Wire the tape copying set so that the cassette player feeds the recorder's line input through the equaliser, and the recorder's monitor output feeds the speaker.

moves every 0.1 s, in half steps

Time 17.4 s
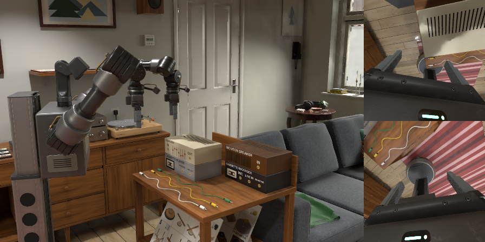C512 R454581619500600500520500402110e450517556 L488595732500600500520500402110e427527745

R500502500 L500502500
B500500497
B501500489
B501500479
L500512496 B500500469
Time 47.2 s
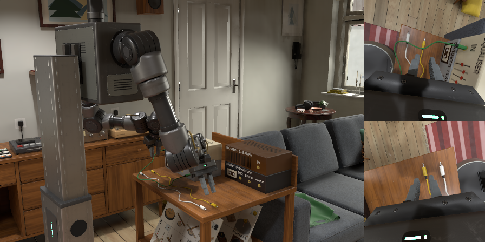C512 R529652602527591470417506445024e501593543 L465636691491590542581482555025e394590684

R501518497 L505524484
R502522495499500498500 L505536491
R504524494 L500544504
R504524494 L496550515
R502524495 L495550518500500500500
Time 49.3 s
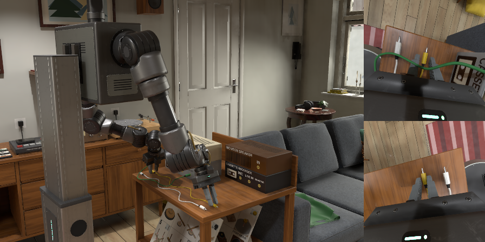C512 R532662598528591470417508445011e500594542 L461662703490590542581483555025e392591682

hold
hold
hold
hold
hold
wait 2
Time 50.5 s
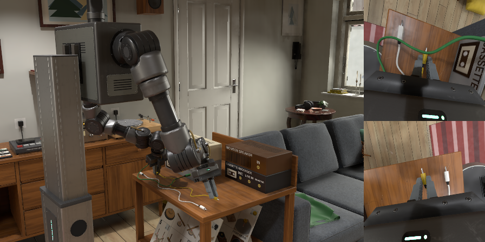C512 R533655601530591472422507438012e502593541 L467661695490590543581483555011e397591680

R523488524499472503500 L530500456500504500500
R534494532499460503500 L523492464500514500500
R543500537499450503500 L518488473500526500500
R544504536499448503500 L514490482501540502500
R544508534498448501500 L513494485501548502500
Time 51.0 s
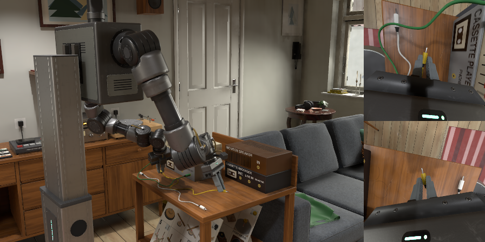C512 R543651609537592484452504412010e506592543 L472656687500590544592483535011e400590681

R543510533498450501500 L512496488500552500500
R540510532498452501500e524488508 L514496487498554501500
R538512528498454501500e528488506 L515494486499554503500
R537510526498456501500e528486506 L514490484501554502500
R535512525498458501500 L517486485501554502500
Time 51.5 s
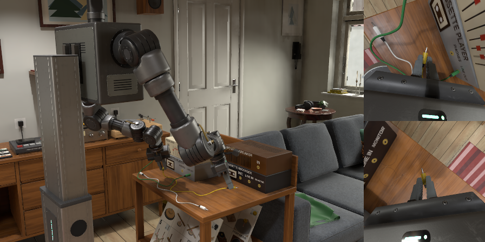C512 R554651617540592499494501400010e512588545 L476651683520590540598484486011e394588688

R534510528500460500500 L519482484499554503500e485494514
R533510526500458500500 L520478481499554503500e485500505
R535508525498458501500 L522472482499554503500
R535508525498460501500 L526470481499554503500
R535510525500462500500 L530464479501554502500
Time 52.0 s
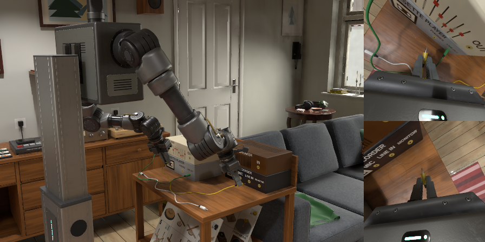C512 R563651624538592512531500405010e520584547 L482641678535590525579486440011e391589686

R536512527500462500500 L535460481501552502500
R537512526499462498500 L537462484502550504500e543528419
R534516524499472498500 L531480491502536504500e550514442
R527520518500484500500 L527498500501522502500e541504475
R512518512 L517508503501510502500e523500493
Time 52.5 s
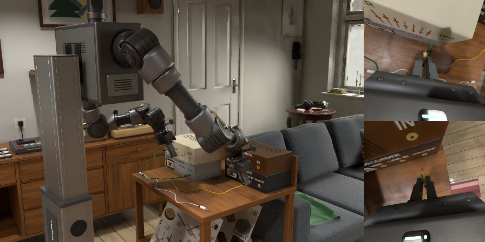C512 R572652630534592521554499416010e528578552 L491632676540591513555488417011e399594672

R502512504502498499500
R497510499 L500510500500500500500
hold
hold
hold
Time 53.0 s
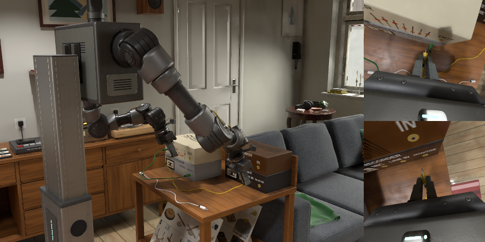C512 R571652630534591522554500416010e528578552 L491632676540591513555488417011e400594671

hold
hold
hold
L499512498
hold
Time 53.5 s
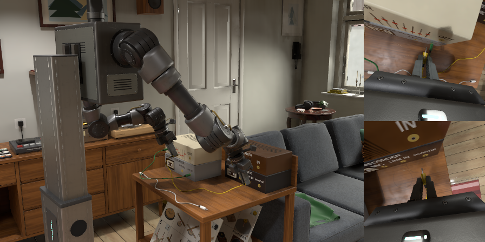C512 R571652630534591522554500416010e528578552 L491632676540591513555488417011e400594672

R499514503 L501512497
R492518515498498501500 L506516490498500501500
R485524528497498504500 L515520481497502504500
R480530541496498506500 L524524472495502504500
R481532547495500507500 L531524472496502506500
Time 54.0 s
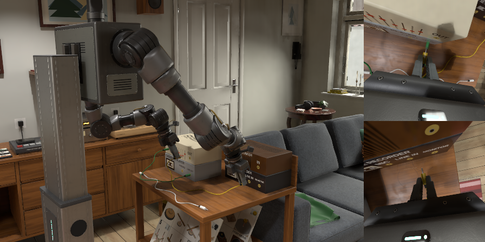C512 R568655637531593521555500416010e527578558 L495634671538592511554488417011e404594670

R492528546495500504500 L532522480
R503524538497500504500 L530520492499500503500
R511516523 L522514505498500501500
R513512514 L517512507
R512512507 L512510507
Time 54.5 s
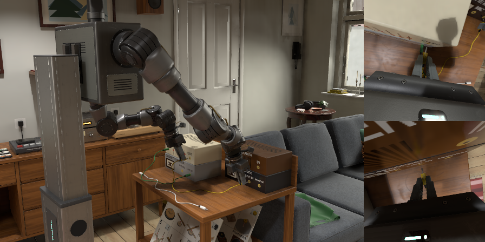C512 R570657644529594519555500416010e526575571 L501635671536593510554488417011e411592671

R513510509 L512510507
R513510509 L513512509
R514510511 L515512513
R517512512 L515512513
R519512511 L517512512
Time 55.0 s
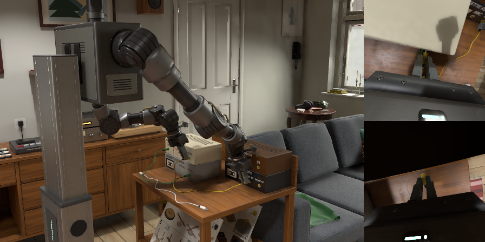C512 R573657646529594518555500416010e527572577 L505635673536593509554488417011e414590673

R519512511 L517512512
R520512513 L520512513
hold
hold
R504512503 L504510503
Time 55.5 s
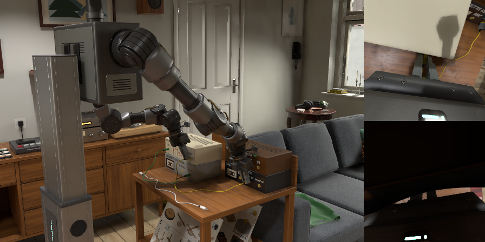C512 R574657647528594518555499416010e527570580 L506635674535593509554488417011e416589674

R497512499 L498510501
L497510499
R497512499
hold
hold
